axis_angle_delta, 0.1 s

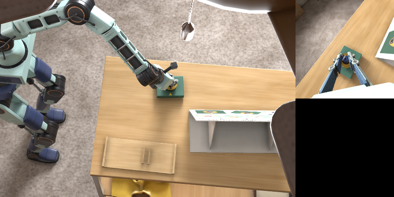R 703 3 905, 35 39 -85, 75 -66 1, 24. Camera 655 -930 2807, -2 40 -92, 100 9 1

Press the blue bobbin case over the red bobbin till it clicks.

position: 0.0 0.0 -0.3; gripper: 1.7
